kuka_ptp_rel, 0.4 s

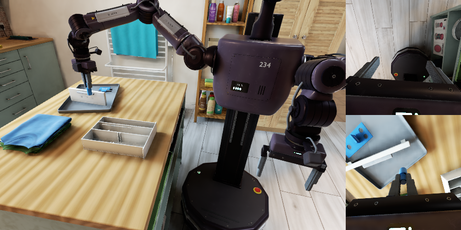R joints 14 128 -50 76 -67 43 71, 214 -719 141, 0 -1 -100, 13 99 -1, 12. L joints 114 38 -103 115 -84 18 165, 423 133 93, 0 0 -100, 0 -100 0, 110. Torso joints 559. Base. Camera 889 -11 500, -81 -32 -50, -38 93 3

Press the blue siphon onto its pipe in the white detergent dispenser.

R: PTP_REL {A1 -0.55, A2 0.80, A3 0.53, A4 -0.45, A5 -0.78, A6 0.98, A7 -0.70}
R: GRIP(0.4)
L: PTP_REL {A1 0.00, A2 0.08, A3 0.00, A4 0.07, A5 0.01, A6 -0.02, A7 -0.01}
